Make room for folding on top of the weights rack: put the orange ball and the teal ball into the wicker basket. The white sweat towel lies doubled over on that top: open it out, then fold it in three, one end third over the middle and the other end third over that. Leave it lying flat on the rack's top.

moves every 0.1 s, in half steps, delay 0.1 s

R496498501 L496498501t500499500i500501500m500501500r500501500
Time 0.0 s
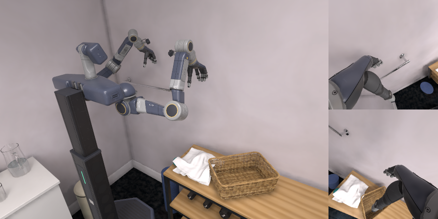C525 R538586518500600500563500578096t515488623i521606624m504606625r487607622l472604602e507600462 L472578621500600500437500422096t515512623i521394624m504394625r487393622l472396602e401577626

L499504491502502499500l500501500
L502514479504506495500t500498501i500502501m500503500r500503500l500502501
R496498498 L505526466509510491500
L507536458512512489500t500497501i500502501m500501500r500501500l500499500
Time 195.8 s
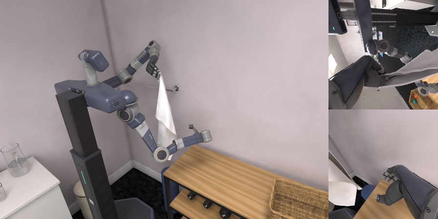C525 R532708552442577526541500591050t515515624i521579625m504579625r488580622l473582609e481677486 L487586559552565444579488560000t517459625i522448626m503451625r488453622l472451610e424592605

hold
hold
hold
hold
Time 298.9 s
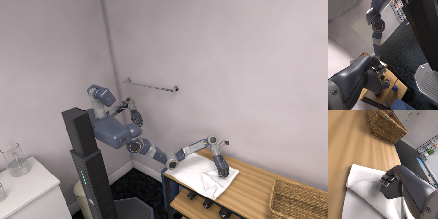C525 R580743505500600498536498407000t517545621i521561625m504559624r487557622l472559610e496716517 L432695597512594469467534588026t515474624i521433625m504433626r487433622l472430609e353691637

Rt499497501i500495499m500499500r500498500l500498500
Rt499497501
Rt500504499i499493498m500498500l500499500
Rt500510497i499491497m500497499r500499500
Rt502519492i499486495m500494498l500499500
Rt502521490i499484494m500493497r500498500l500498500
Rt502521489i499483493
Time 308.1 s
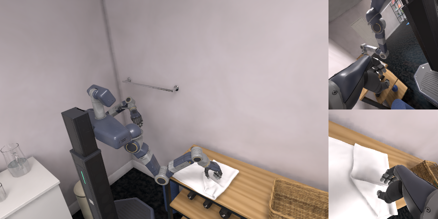C525 R557734492495600497593506536032t515524624i521570626m504570626r487571622l473573610e481730498 L432695597512594469467534588026t515474624i521433625m504433626r487433622l472430609e353691638

R497524502500480503500
R498526501501488502500
R499526498500496500500
R498518497
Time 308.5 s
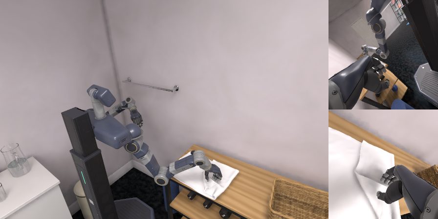C525 R557740492494600496590507543032t515523624i521570626m504570626r487571622l473573610e480731497 L432695597512594469467534588026t515474624i521433625m504433626r487433622l472430609e353691638

R498512497
R497508500
R497506500i500499500m500499500r500497500l500497500
R494502499t501505499i500496499m500498499r500493500l500493500
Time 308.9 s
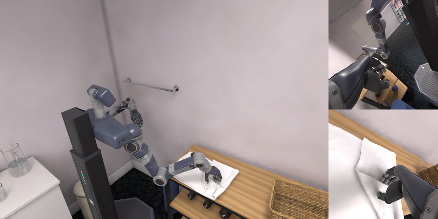C525 R557742492494600496590507543031t515523624i521569626m504570626r487569622l473571610e478731498 L432695597512594469467534588026t515474624i521433625m504433626r487433622l472430609e353691638

R493498497t501512498i500493499m500496499
R492498496t502521494i499489497m500494498
R489498495t503526491i499486496m500492498r500498500l500498500
R489498495t502521492i499488496m500492498r500497500l500497500
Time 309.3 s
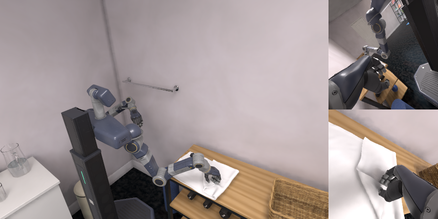C525 R555741491494600497590507543004t517543619i520558623m504564624r487564622l473566610e477732498 L432695597512594469467534588026t515474624i521433625m504433626r487433622l472430609e353691638

R490496497r500496500l500496500
R492494496t501513495i500489497m500495499r500496500l500496500
R495494496t502513494i500488496m500496499r500496500l500496500
R496494498t502514493i500487496m500496499r500497500l500496500
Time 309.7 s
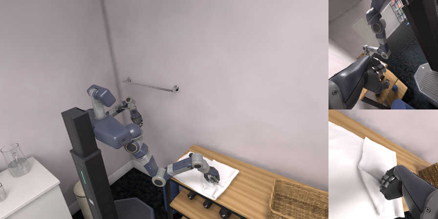C525 R554741491494600497590507543000t517545620i521559624m504558623r487558622l473561610e477732497 L432695597512594469467534588026t515474624i521433625m504433626r487433622l472430609e353691638

R496494498t501516493i499486495m500495499r500497500
Rl500498500
Ri499485495r500498500l500498500
Rt502517492m501495499r500497500l500498500
Ri500484494l500498500
